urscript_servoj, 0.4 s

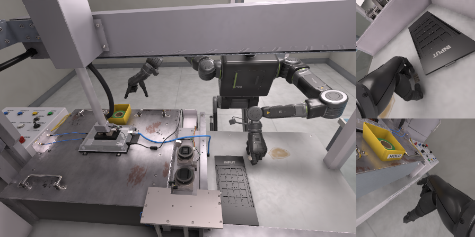R joints 69 143 -61 129 -110 59 -107, 225 -619 951, 7 -15 -99, 41 -90 17, 72, tips 15 -12 123, 15 105 124, 6 44 74, -10 40 66, -21 39 59. L joints 98 14 -102 109 47 -88 106, 484 -22 752, 0 0 -100, -100 -9 0, 22, tips 16 -21 106, 17 -73 108, 6 -43 74, -10 -41 66, -21 -39 60. Torso joints 160. Camera 1096 -268 1488, -78 -11 -62, -9 99 -6
servoj([1.2065, 2.4898, -1.0596, 2.2571, -1.9241, 1.0321, -1.8667]) # right
rq_move(64) # right
set_thumb([0.015, -0.012, 0.123]) # right
set_index([0.015, 0.105, 0.124]) # right
set_middle([0.006, 0.044, 0.074]) # right
set_ring([-0.010, 0.040, 0.066]) # right
set_little([-0.021, 0.039, 0.059]) # right
servoj([1.7140, 0.2420, -1.7743, 1.9000, 0.8123, -1.5348, 1.8429]) # left
rq_move(196) # left
set_thumb([0.016, -0.021, 0.106]) # left
set_index([0.017, -0.073, 0.108]) # left
set_middle([0.006, -0.043, 0.074]) # left
set_ring([-0.010, -0.041, 0.066]) # left
set_little([-0.021, -0.039, 0.060]) # left
set_torso([0.160])

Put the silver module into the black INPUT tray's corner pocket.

set_thumb([0.016, -0.012, 0.124]) # right
servoj([1.7088, 0.2422, -1.7776, 1.8999, 0.8058, -1.5335, 1.8457]) # left
rq_move(195) # left
set_index([0.016, -0.073, 0.108]) # left
